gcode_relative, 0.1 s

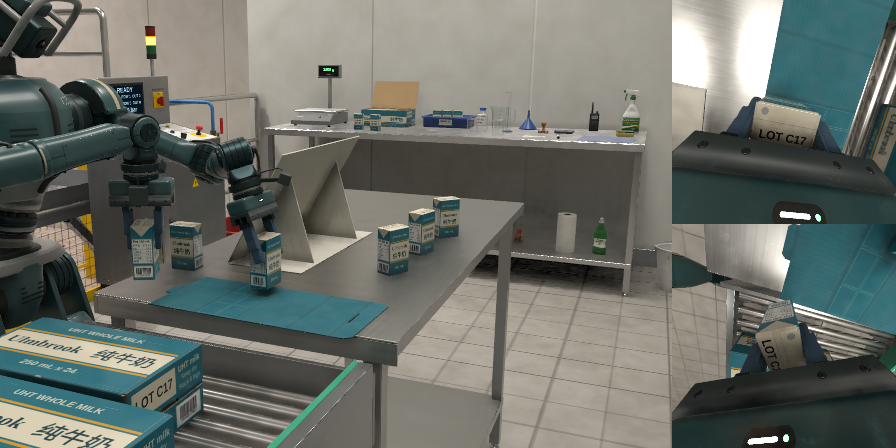R 437 -89 131, 0 0 -100, 88 48 0, 40. L 604 83 84, 34 -1 -94, -2 -100 1, 63. Base. Camera 1293 -1142 471, -39 89 -23, 92 40 0

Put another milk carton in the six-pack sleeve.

T1 G91 G1 X0.0 Y0.0 Z0.0 A0.0 B0.0 C0.0 S36.0
T2 G91 G1 X0.3 Y-0.1 Z-2.3 A0.0 B0.0 C0.0 S59.0
